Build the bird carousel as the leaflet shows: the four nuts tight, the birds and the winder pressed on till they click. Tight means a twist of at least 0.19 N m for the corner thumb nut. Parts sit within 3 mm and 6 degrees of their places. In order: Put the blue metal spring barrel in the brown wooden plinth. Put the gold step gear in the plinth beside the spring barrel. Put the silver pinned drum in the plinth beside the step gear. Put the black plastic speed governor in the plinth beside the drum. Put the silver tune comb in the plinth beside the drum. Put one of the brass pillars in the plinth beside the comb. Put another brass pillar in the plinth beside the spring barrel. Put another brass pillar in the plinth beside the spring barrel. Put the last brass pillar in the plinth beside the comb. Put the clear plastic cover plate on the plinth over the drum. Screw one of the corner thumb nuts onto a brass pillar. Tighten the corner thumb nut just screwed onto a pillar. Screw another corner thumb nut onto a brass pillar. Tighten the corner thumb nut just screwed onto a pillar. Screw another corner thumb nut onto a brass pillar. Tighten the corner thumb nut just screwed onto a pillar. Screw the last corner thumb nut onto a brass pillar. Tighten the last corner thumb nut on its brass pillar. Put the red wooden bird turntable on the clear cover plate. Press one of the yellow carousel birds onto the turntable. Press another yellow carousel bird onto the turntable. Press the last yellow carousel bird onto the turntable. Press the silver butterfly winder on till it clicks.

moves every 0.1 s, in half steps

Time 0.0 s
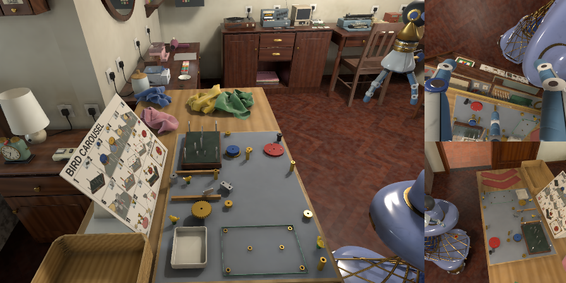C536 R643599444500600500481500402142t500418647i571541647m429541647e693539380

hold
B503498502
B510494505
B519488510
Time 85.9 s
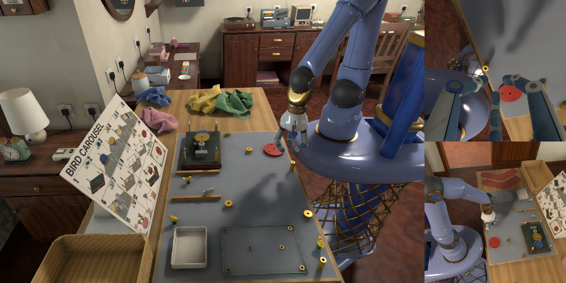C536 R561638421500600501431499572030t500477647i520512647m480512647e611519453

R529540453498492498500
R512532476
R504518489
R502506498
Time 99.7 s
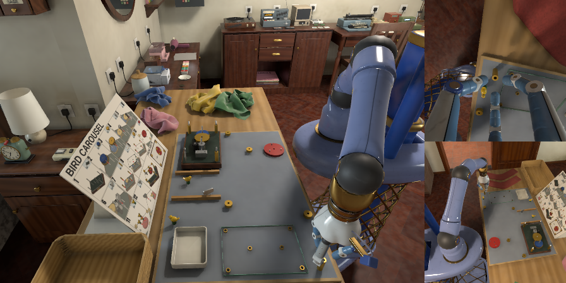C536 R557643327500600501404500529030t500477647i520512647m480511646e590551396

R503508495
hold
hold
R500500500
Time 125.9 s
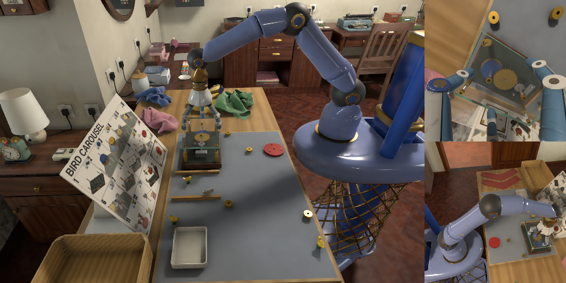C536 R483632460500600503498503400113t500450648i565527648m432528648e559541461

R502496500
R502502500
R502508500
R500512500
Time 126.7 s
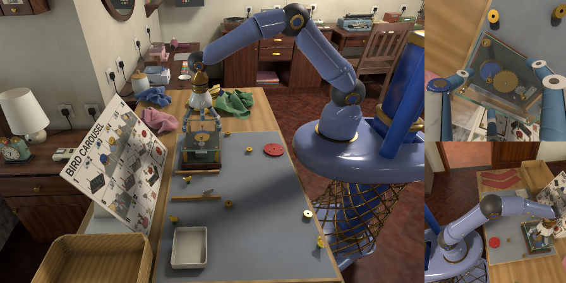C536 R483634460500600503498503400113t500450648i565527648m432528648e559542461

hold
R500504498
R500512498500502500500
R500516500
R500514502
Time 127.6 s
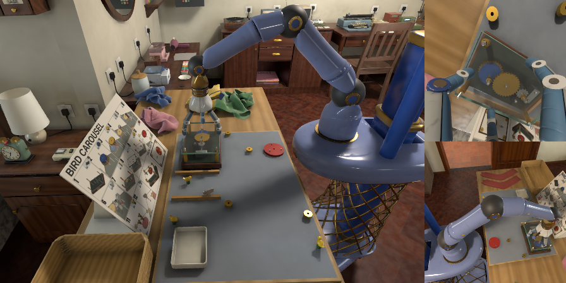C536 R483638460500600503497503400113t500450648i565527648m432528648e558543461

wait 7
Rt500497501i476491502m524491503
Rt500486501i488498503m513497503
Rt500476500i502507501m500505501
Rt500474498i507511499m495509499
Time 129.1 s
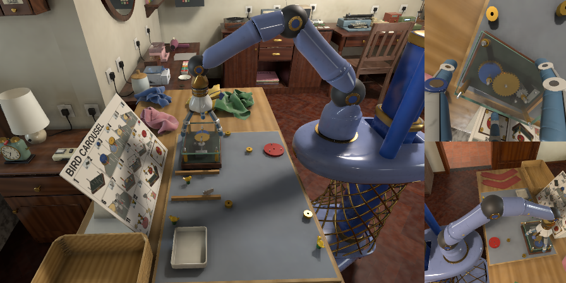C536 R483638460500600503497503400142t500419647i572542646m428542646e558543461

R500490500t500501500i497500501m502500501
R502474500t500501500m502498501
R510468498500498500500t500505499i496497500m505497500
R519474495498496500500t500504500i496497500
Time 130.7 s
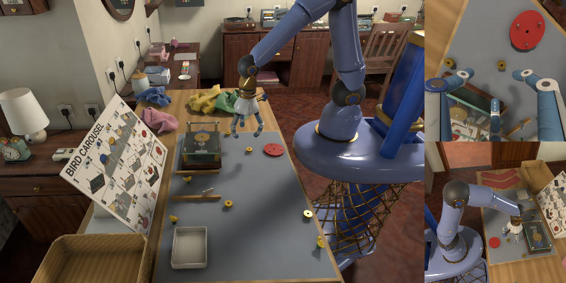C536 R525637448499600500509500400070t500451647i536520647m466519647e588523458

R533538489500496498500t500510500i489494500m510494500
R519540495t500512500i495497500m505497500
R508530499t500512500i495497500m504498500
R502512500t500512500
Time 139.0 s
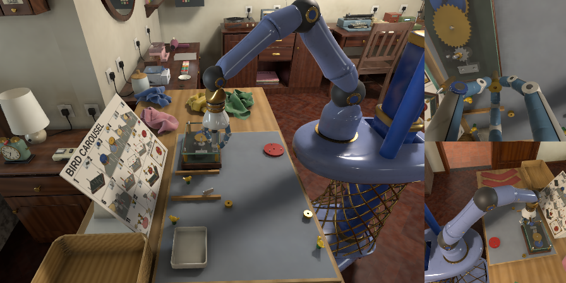C536 R496636427500600500571500429019t500484646i515508646m484509646e564537455

R502500500500606500500
R502500500500606500500
R502500500500606500500
R502500500500606500500
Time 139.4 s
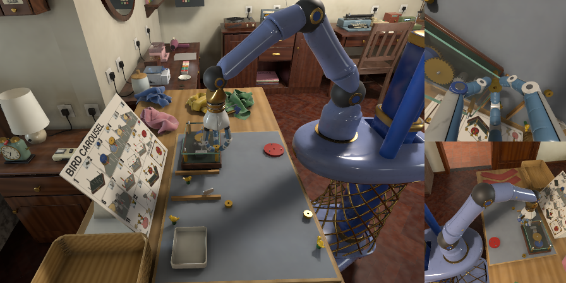C536 R496636427500600500498500400019t500484646i515508646m484509646e565536450

R502500498500606500500
R502500498500606500500
R502500498500606500500e507500470
R502500498500604500500
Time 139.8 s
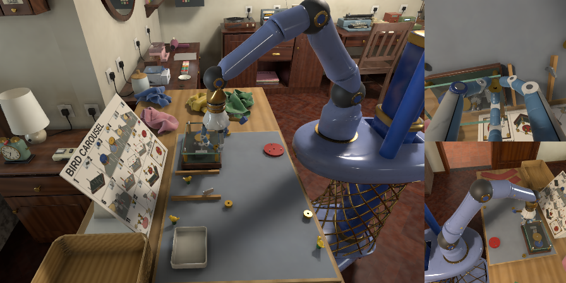C536 R496637427500600500427500432019t500484646i515508646m484509646e567536444

R502500498500604500500
R500500498500606500500
R500500498500606500500
R500500498500606500500
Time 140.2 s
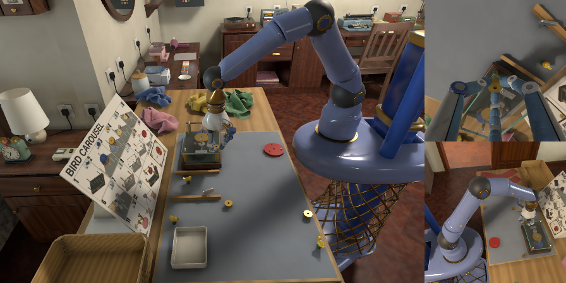C536 R496637427500600500400500505018t500484646i515508646m484509646e568537439

R500500498498606500500m513490492
R502500498498604500500
R500500500500604500500
R500500500500606500500
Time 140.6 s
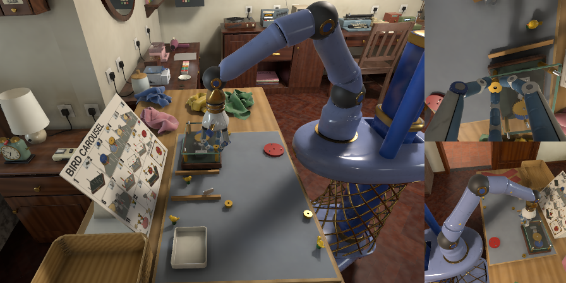C536 R496637427500600500435500576018t500484646i515509646m484509646e568537434

R500500498500606500500
R500500500500606500500
R500500500500606500500e505510467
R500500500500604500500
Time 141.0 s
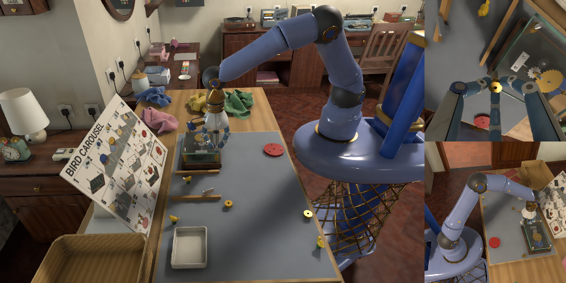C536 R496637427500600500509500600018t500484646i515508646m484509646e569539429

R500500500500606500500
R500498500500604500500
R500498502500598500500
R500498500500562500500
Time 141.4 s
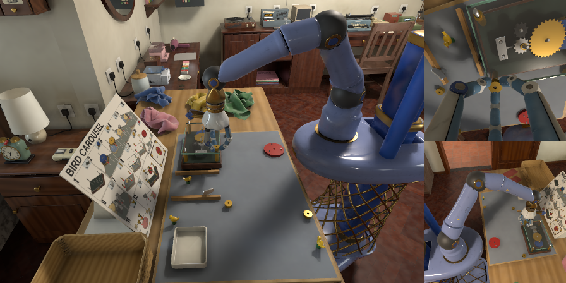C536 R496637427500600499573501568019t500484646i515508646m484509646e570541423

R500498500502522500500
hold
R502498500500500500500
Ri487494493
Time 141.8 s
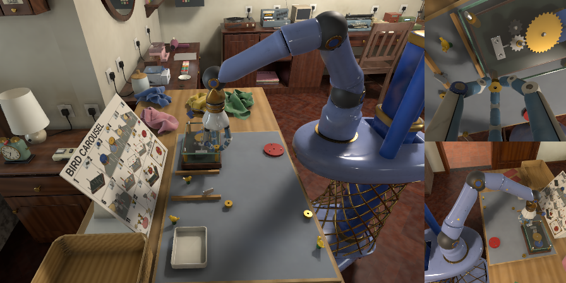C536 R496637427500600500576500565019t500484647i515508646m484509646e571541422

hold
R500500500t500508496i490496495m510492495
R500500500500498500500t500503499i497498499m503497499
R500498498500494500500t500499500i501500500m499500500
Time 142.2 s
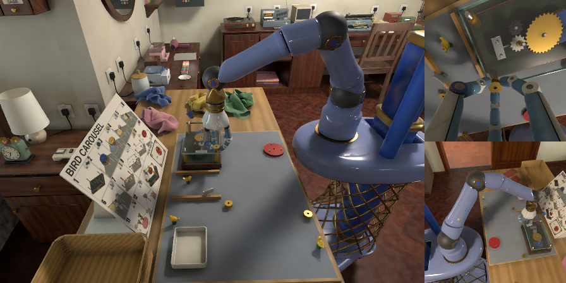C536 R496637427500600500575500566020t500483647i515509647m483509647e570541422

R500500500500490500500t500499500i501500500m499501500
R500500500500480500500t500498500i501500500m499501500
R500500500500448500500t500497500i502501500m498501500
R502500500500416500500t500493500i505503500m495503500
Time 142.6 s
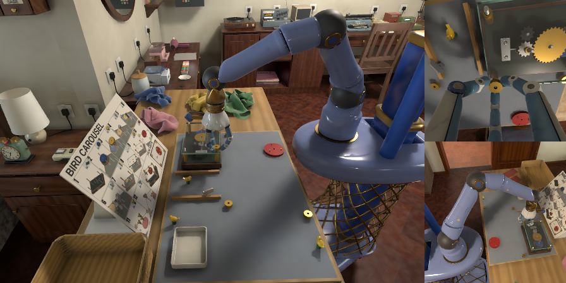C536 R496637427500600500553500585025t500480647i517510647m481510647e570541424

R502500502500400500500m496502500
R502500502500398500500m498501500
R500498500500400500500
R500498500500400500500
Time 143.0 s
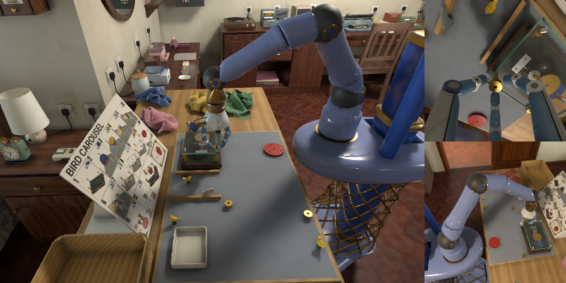C536 R496637427500600500479500598034t500475647i522512647m478512647e570538430

R500500500500398500500
R502500502500396500500
R502500502500398500500
R500500500500398500500
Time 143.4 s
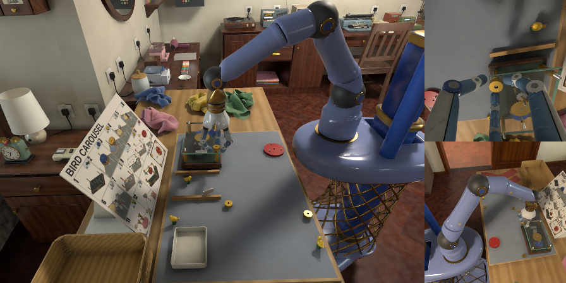C536 R496637427500600500417500555034t500475647i522512647m478512647e569537435

R498498500500398500500
R500498500500398500500
R500500500500398498500
R500500500500398498500
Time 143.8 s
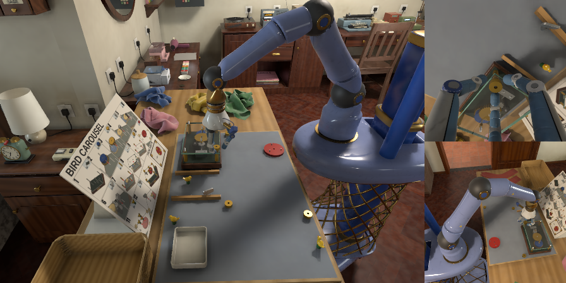C536 R496637427500600500402500481034t500475647i522512647m478512647e567536440

R500500500500398500500
R500498500500400500500
R500498500500400500500e496500515
R500500500500398500500
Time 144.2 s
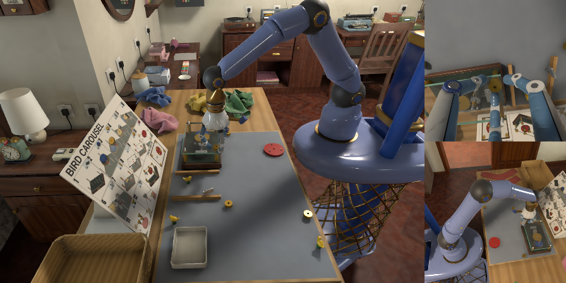C536 R496636427500600500443500418034t500475647i522512647m478512647e566536445

R500500500500398500500
R500500502500396500500
R500500500500398500500
R502500500500398500500
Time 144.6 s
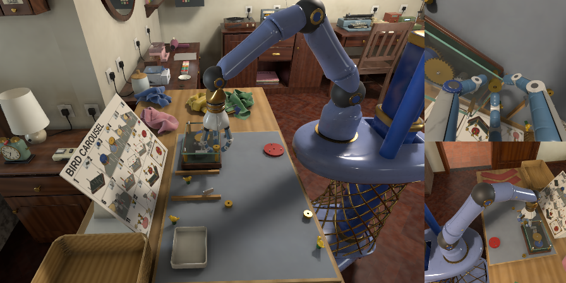C536 R496636427500600500517500401034t500475647i522512647m478512647e565536449

R500500500500398500500
R500500500500398500500
R502500500500396500500
R502498500500406500500t500503500i497498500m503499500
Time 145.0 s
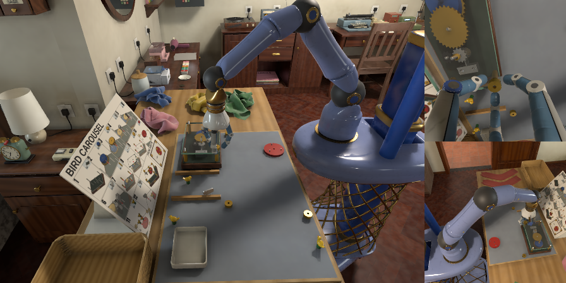C536 R497637427500600500581500441034t500475647i522512647m479512647e564537454

R500498500500438500500t500506500i495497500m505498500
R500500500500476500500
Rt500506500i495497500m504497500
Rt500501500i495497500m504497500
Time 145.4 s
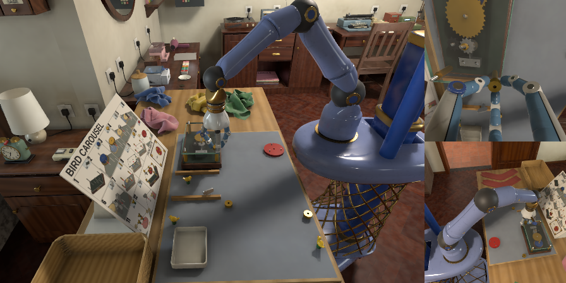C536 R496636427500600500590500457023t500480647i516509647m483510647e563538456

Ri495497500m504497500
Rt500502499i498499499m501499499
R500500500500508500500t500507497i494497496m506497496
R500500500500544500500t500512495i489494493m511494494
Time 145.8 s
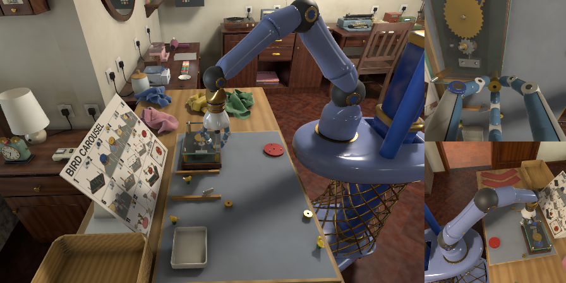C536 R496637427500600500587500451020t500481647i515508647m484509646e563538456

R500500500500586500500t500514494i485492492m514492492
R500500500500604500500t500511495i487493493m512492494
R500500500500606500500t500512495i486492493m513491493
R500500500500608500500
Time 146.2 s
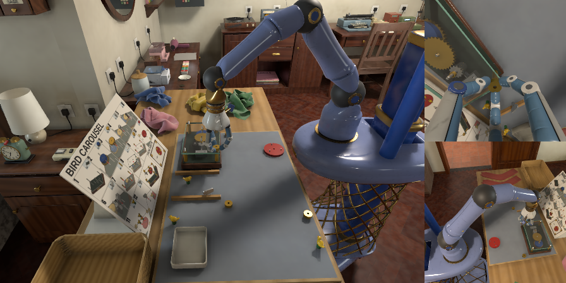C536 R496637427500600500529500404019t500482646i514508646m485509646e564537452

R500500500500608500500
R502498500500608500500
R502498500500608500500
R502500500500608500500
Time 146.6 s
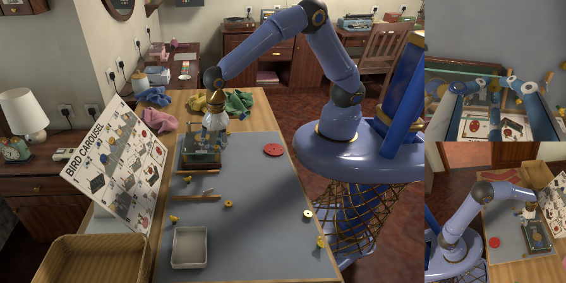C536 R496637427500600500449500414019t500482647i514508647m485509646e566536447

R502500500500606500500e505498471
R500498500500608500500
R500498500500608500500
R500498500500606500500
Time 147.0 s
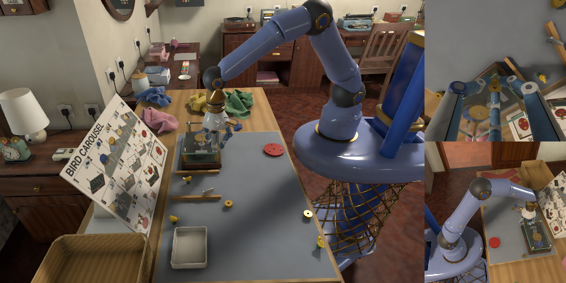C536 R496637427500600500403500478019t500482647i514508647m485509646e567536441

R500500500500608500500
R500500500500608500500
R500498502500608500500
R502500502500608500500i485493492
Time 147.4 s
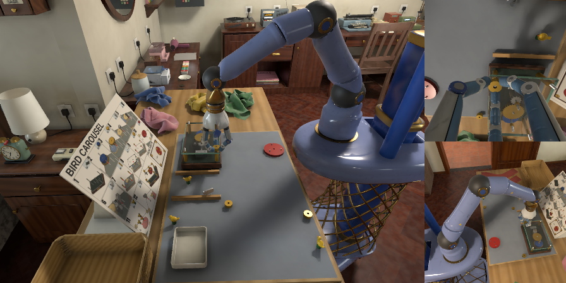C536 R496637427500600500417500556019t500482647i515508647m485509646e568537436

R502500500500606500500
R502500500500606500500
R502500500500606500500
R502500500500608500500
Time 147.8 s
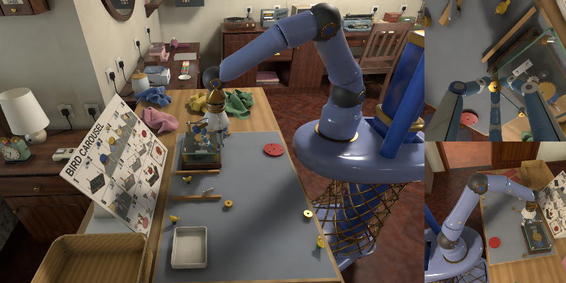C536 R496637427500600499482501598019t500483647i515509647m485509646e569538431

R502500500500608500500
R502500500502608500500e506512465
R502500500502608500500
R502498500500608500500
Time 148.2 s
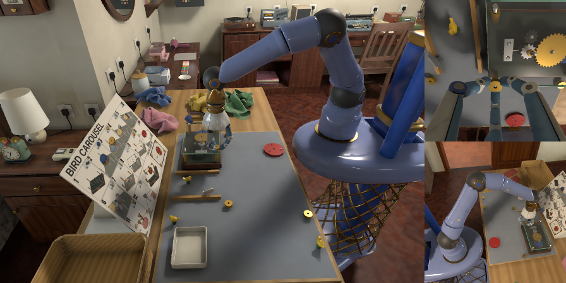C536 R496637427500600500560500580019t500482647i515509647m485509646e570540424

R502500500500606500500
R502500500500608500500
R502498500500602500500
R500498500500562500500
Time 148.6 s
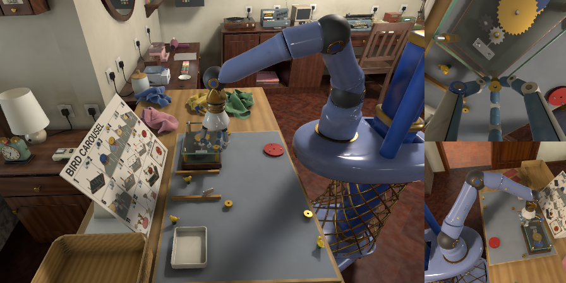C536 R496637427500600500598500517019t500482647i515509647m485508646e571543419

hold
Rt500509496i487493493m511494495
Rt500508497i489494494m509495496
Rt500506498i492495496m507496497
Rt500502499i497498499m502498499
R502500500500496500500t500500499i500501500m500500499
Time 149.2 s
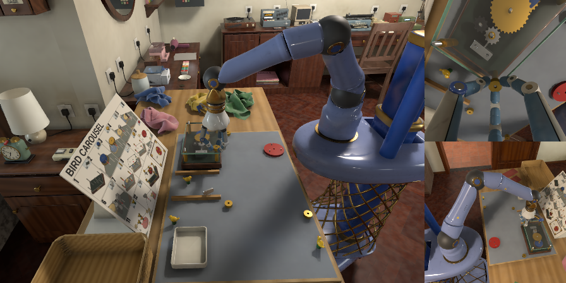C536 R496637427500600500599500514020t500482647i515509647m485509647e571543418

R502500500500490500500t500499500i501501500m499500500
R500500500500480498500t500499500i501501500m499501500
R500500500500448500500t500498500i502501500m498501500
R500500500500414500500t500495500i506503500m495503500
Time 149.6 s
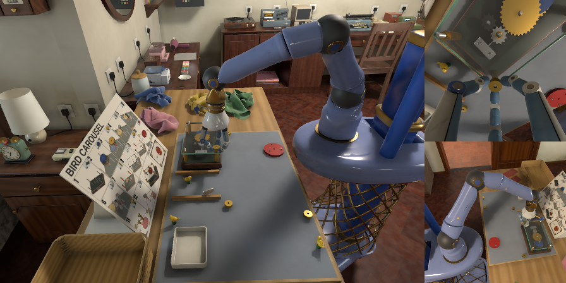C536 R496637427500600500594500534024t500480647i517510647m483509647e571542419

R500498500500398500500i506503499m495503500
R500498500500396500500i504502499
R500500500500396500500
R500500500500394500500m500501500
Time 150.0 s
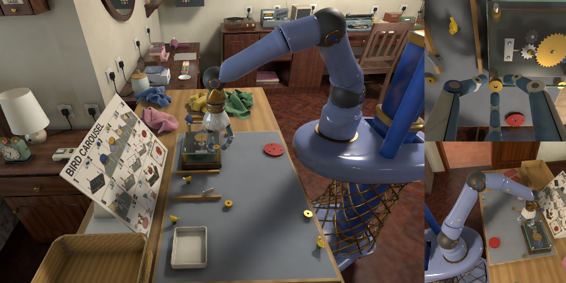C536 R496637427500600500543500590034t500475647i522513646m478512647e570540426

R500498500500396500500
R500498502498398500500
R500498502498396500500
R500498500500398500500
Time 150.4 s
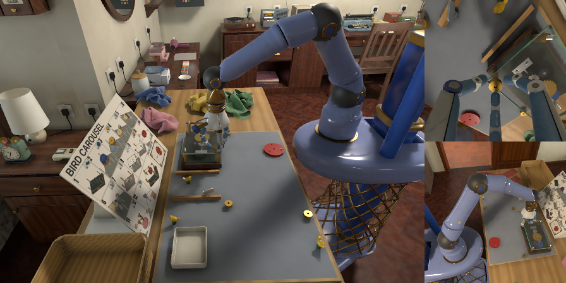C536 R496637427500600500466500594034t500475647i522513646m478513647e569538432

R502500500500396500500e497496517
R500500500500396500500
R500500500500396500500
R500500500500396500500
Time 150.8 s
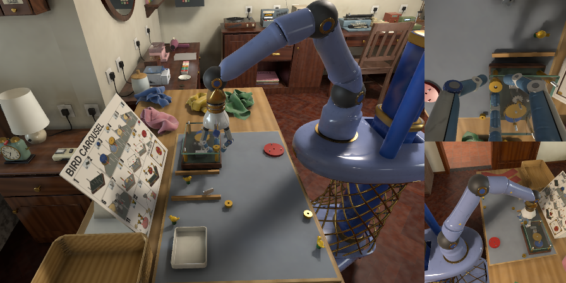C536 R496637427500600500410500543034t500475647i522513646m478513647e568537436

R500500500500396500500
R500498502500396500500
R500498502500398500500
R500500500500398500500
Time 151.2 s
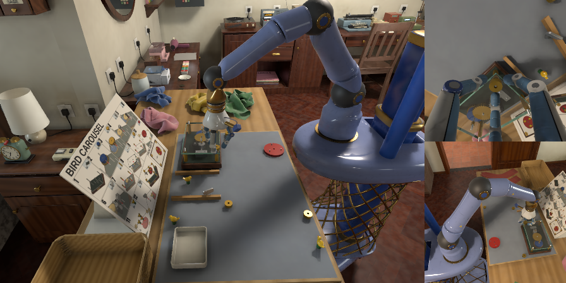C536 R496636427499600500406500466034t500475647i522513646m478513647e567536441

R500502500500396500500
R500500500500396500500
R500500500500398500500
R500500500500398500500
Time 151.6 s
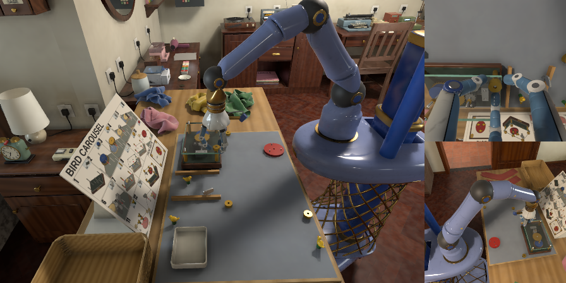C536 R496637427499600500458499409034t500475647i522513646m478513647e566536446

R500500500500398500500
R500498500500396500500
R500498500500396500500
R500500500500396500500
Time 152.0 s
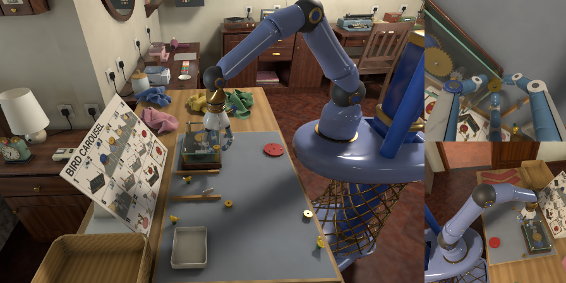C536 R496637427500600500534500406034t500475647i522513646m478513647e564537451

R500500500500396500500
R500500500500404500500t500504499i498499500m502498500
R500500500500436500500t500506499i496498500m504497500
R500500500500474500500t500506500m504497500
